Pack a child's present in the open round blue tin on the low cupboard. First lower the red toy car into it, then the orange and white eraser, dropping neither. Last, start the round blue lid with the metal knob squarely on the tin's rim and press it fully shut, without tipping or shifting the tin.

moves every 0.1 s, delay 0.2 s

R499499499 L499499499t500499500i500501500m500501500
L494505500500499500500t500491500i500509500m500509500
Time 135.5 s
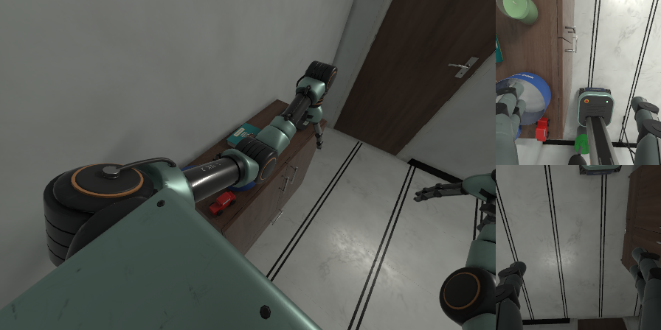C552 R644625306500600500423500564126t500425646i512574647m488574647e596593247 L553625381500600500577500436126t500575645i512426647m488426647e505593323

L486513503500498499500t500488500i500512500m500512500
L476523506500496498500t500489500i500511500m500511500
L467531508501495498500t500492500i500511500m500511500
L461535508501495498500t500494500i500511500m500511500
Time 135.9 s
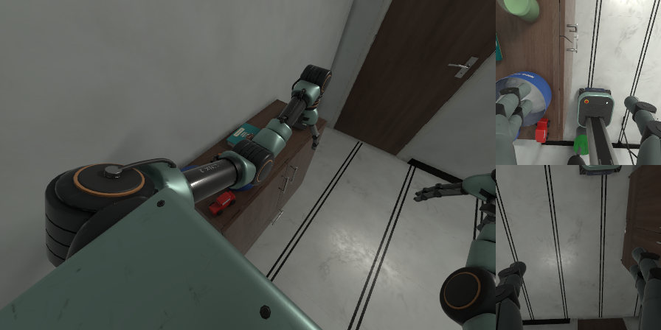C552 R644626306500600500423500564126t500425646i512574647m488574647e596593248 L547631383501600500579499439109t500564646i512438647m488438647e500598323

L460534506501495498500t500494500i500511500m500511500
L457534504501495498500t500494500i500511500m500511500
R499499498 L456532501502496499500t500493500i500511500m500511500
L455529498503497500500t500492500i500511500m500511500
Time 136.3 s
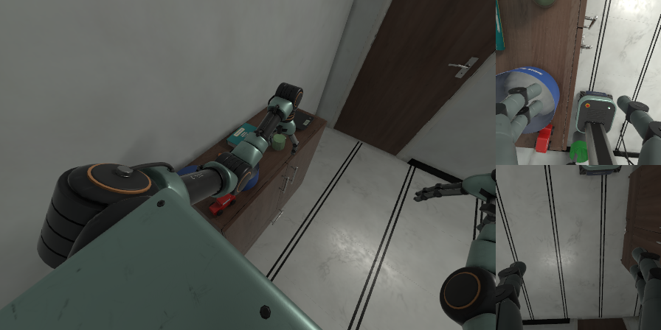C552 R644625306500600500423500564126t500425646i512574647m488574647e596593247 L530647386504600502583498445088t500556646i512451647m488451647e484610322

L452527495503497500500t500492500i500504500m500504500
L451525492503498500500t500491500i500505500m500505500
L451523489t500491500
L451521484502501501500t500500499
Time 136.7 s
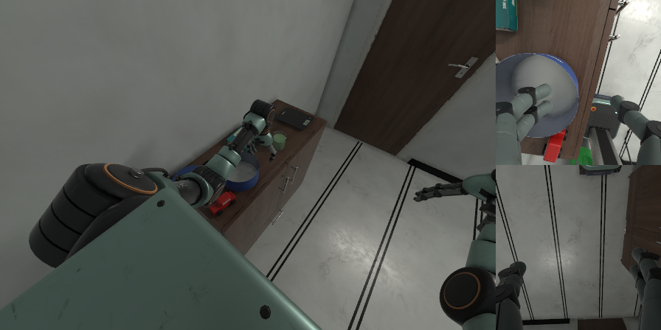C552 R644625306500600500423500564126t500425646i512574647m488574647e596593247 L510659384504600506586500448069t500546646i512460647m488460647e463620317

L453517480503503502500t500490498i500511498m500511498
L456514474502505502500t500497499i500502499m500502499
L458512468500506502500t500487499i500507499m500507499
L463509462498507501500t500501501i500495501m500495501
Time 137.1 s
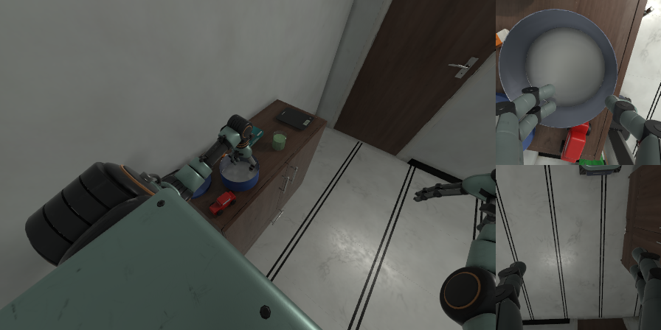C552 R645625306500600500423500564126t500425646i512574647m488574647e597593247 L490667376502600510583504445053t500538645i512467646m488467646e439621309

L468506457497509501500
L475503457496509501500
L481502458495509502500
L487501465495507501500
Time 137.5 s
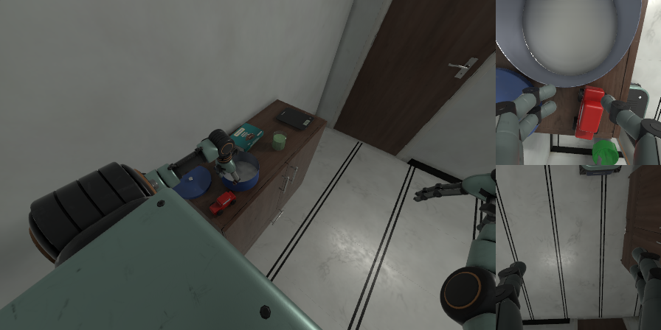C552 R645625306500600500423500564126t500425646i512574647m488574647e597593248 L476671358501600506576503435058t500538646i512463647m488463647e415613303

L491500473496505501500
L495499483497503500500
hold
hold
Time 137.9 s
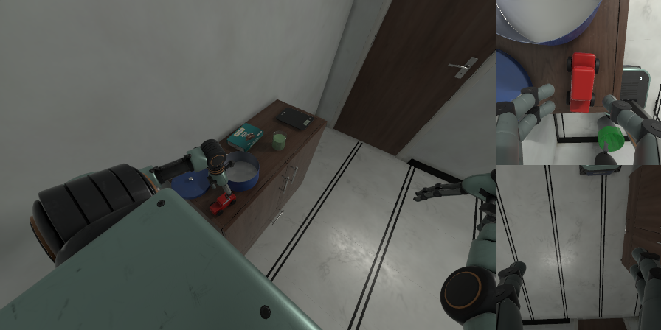C552 R645625306500600500423500564126t500425646i512574647m488574647e597593248 L472671347500600501570500429059t500539646i512463647m488463647e407607301

hold
hold
hold
L499498498
hold
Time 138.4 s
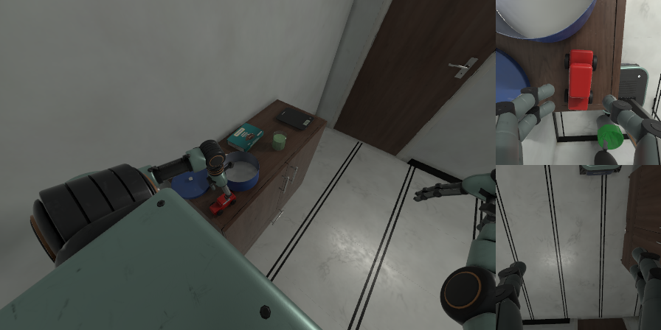C552 R645625306500600500423500564126t500425646i512574647m488574647e597593248 L472671346500600500570500429059t500539646i512463647m488463647e407607301

hold
L500501498
L499510497
L499521496
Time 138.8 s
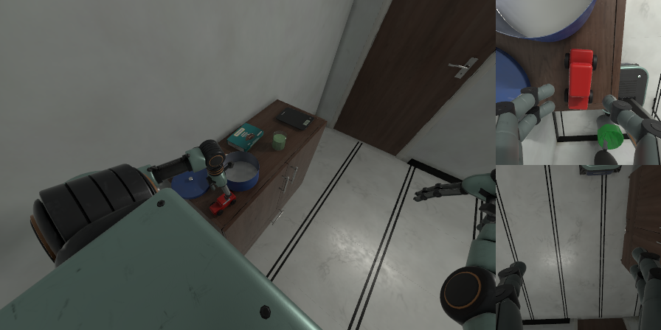C552 R645625306500600500423500564126t500425646i512574647m488574647e597593248 L472671346500600500570500428059t500539646i512463647m488463647e407607301

L499528496
L500530497
L500524498501501501500
L500516499
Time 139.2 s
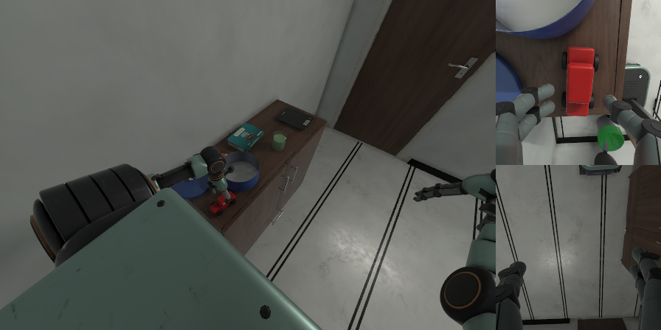C552 R645625306500600500423500564126t500425646i512574647m488574647e597593248 L472681345500600499570499429059t500539646i512463647m488463647e412615294

L500508499
hold
hold
Lt500496500i500504500m500504500
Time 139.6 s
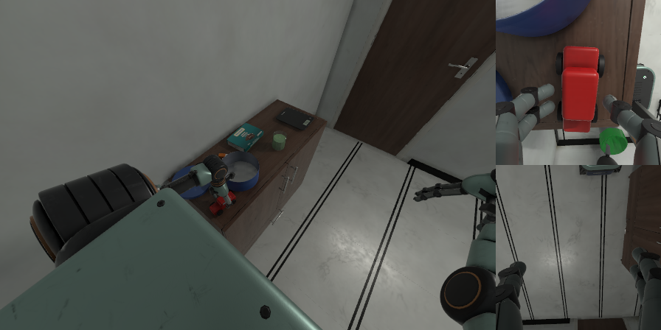C552 R645625306500600500423500564126t500425646i512574647m488574647e597593248 L472688345499600500569500428059t500539646i512463647m488463647e415618291

Lt500495500i500505500m500505500
Lt500495500i500505500m500505500
Lt500495500i500505500m500505500
Lt500495500i500505500m500505500
Lt500494500i500505500m500505500
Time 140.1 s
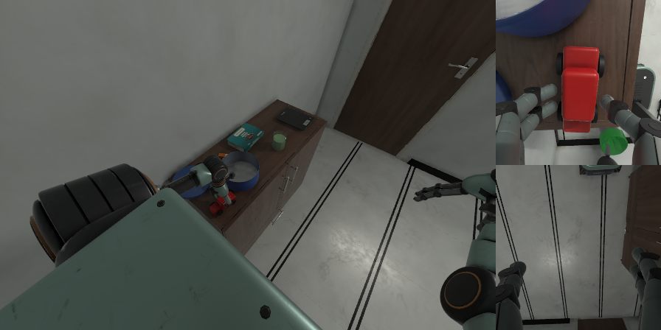C552 R645625306500600500423500564126t500425646i512574647m488574647e597593248 L472688345499600500569501428050t500534646i512467647m488467647e415618291

Lt500494500i500505500m500505500
Lt500494500i500506500m500506500
Lt500494500i500506500m500506500
Lt500499500i500501500m500501500
